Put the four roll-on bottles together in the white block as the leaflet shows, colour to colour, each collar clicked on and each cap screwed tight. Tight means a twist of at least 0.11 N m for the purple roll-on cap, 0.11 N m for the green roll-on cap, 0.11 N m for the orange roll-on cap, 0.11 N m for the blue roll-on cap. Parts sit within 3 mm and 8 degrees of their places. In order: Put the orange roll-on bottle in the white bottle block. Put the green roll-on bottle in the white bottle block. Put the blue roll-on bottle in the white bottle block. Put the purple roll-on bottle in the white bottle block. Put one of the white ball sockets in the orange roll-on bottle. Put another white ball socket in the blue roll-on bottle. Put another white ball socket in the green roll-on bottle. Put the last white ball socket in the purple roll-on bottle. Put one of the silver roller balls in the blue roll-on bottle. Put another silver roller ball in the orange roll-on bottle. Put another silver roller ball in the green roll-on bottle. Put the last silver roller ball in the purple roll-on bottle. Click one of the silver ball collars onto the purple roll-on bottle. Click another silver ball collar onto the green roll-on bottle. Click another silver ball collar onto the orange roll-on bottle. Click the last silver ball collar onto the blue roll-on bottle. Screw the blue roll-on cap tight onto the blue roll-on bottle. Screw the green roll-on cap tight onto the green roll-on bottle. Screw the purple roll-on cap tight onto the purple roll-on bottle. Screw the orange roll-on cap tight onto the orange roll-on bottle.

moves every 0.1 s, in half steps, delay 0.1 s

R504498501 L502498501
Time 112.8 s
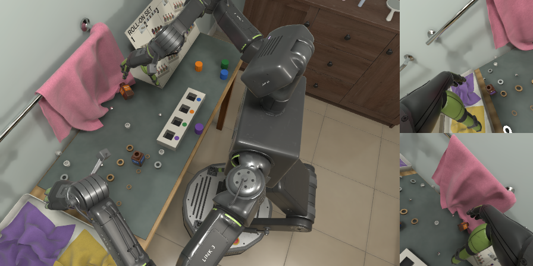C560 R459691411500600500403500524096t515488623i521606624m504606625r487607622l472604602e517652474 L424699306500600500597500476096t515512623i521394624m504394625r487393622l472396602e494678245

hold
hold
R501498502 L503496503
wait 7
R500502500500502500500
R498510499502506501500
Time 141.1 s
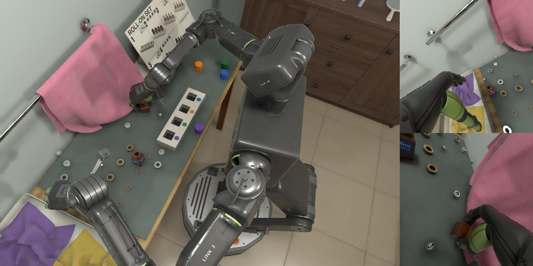C560 R453750424507597522405513472032t516521625i524568625m507568626r490543556l478542551e521684479 L424699306500600500597500476096t515512623i521394624m504394625r487393622l472396602e494677245

R493502504
R493504504
R495504505
R497506503
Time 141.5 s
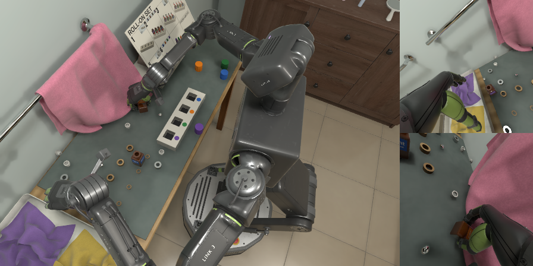C560 R450750425506597522405513472032t516521625i524568625m507568626r490543556l478542551e520684478 L424699306500600500597500476096t515512623i521394624m504394625r487393622l472396602e494677245

R499510502
R501496502
hold
hold
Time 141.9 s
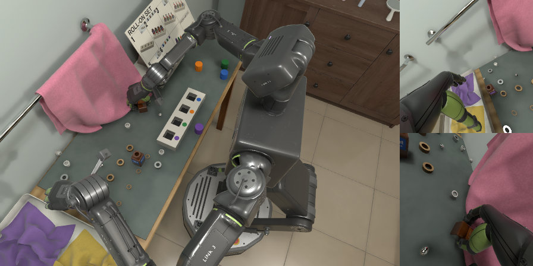C560 R450750425506597522405513472032t516521625i524568625m507568626r490543556l478542551e520685478 L424699306500600500597500476096t515512623i521394624m504394625r487393622l472396602e494677245

R502500501
hold
hold
Rt497535489i497482495m499484493
R502498501500500500500t497527493i498486496m500487495
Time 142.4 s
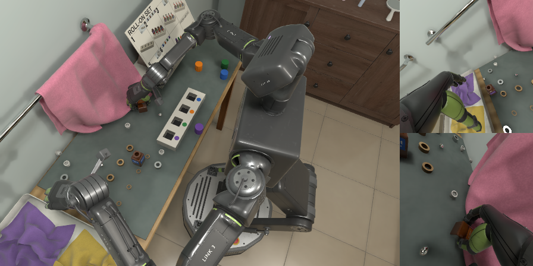C560 R450750425506597522405513472032t516521625i524568625m507568626r490543556l478542551e520685478 L424699306500600500597500476096t515512623i521394624m504394625r487393622l472396602e494677245

Rt498509499i499495499m500496499
Rt500499500i501501500m500501500
Rt499497500i501503500m500503500
Rt499496500i501505500m500506500
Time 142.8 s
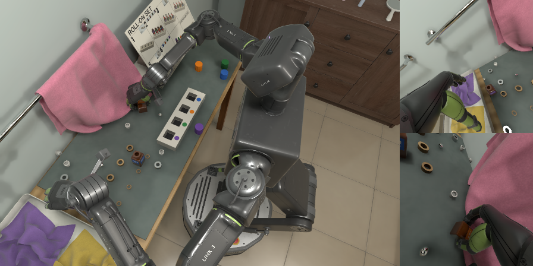C560 R450750425507597522405513473034t518519625i524569626m507568626r490543556l478542551e519685478 L424699306500600500597500476096t515512623i521394624m504394625r487393622l472396602e494677245

Rt498486499i500516499m500518499r500498503l501498502
Rt498488499i499516499m500515499r500499503l500499503
Rt499494499i499510499r500498507l501498505
Ri500502500m500502500r500500504l500499503
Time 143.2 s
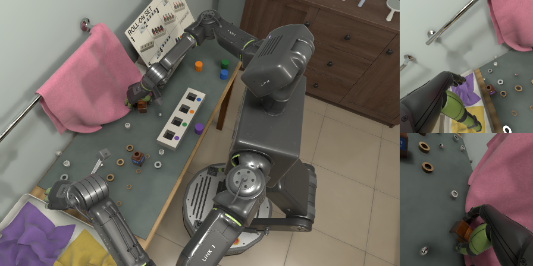C560 R450750425507597522405513472060t516508625i524583625m507583625r490542558l478541553e520685478 L424699306500600500597500476096t515512623i521394624m504394625r487393622l472396602e494677245

Rt500503500r500500504
Rr500500502l500500502
Ri500499500r500500502
Rr500500502
Rr500500502l500500502
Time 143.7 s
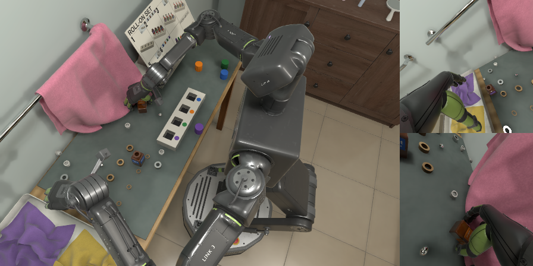C560 R450750425507597522405513472060t515509624i524584625m507585625r490541565l478540558e520685478 L424699306500600500597500476096t515512623i521394624m504394625r487393622l472396602e494677245

Rr500499501
R504490501r500499501
R506478502l501499501
R508458502
R511440505
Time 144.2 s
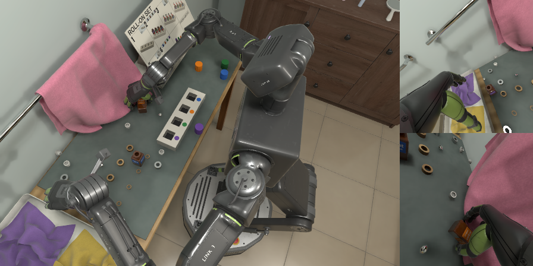C560 R451747425507597522405513472060t515509624i524584625m507585625r490540566l479539560e520684478 L424699306500600500597500476096t515512623i521394624m504394625r487393622l472396602e494677245

R518428511498502501500
R526426521498504501500
R533434540495508505500
R539444558492512508500
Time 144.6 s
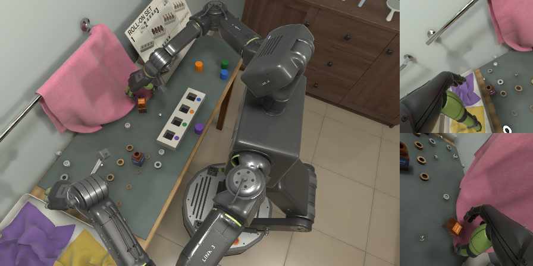C560 R454732428505598521404511474060t515509624i524584625m507585625r490540566l479539560e524677482 L424699306500600500597500476096t515512623i521394624m504394625r487393622l472396602e494677245

R540454568491514510500
R538458570491514512500
R540458568491514512500
R543458567491516512500
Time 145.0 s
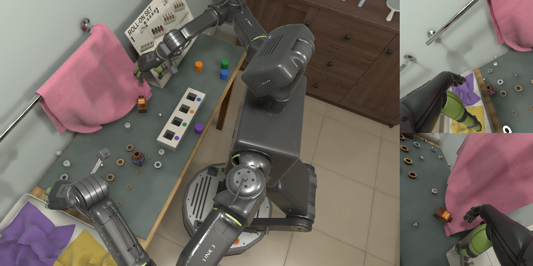C560 R462723442499599514401501484060t515509624i524584625m507585625r490540566l479539560e541674491 L424699306500600500597500476096t515512623i521394624m504394625r487393622l472396602e494677245

R542458569491516512500
R543458571489514512500
R543462571491514512500
R544466569491514510500
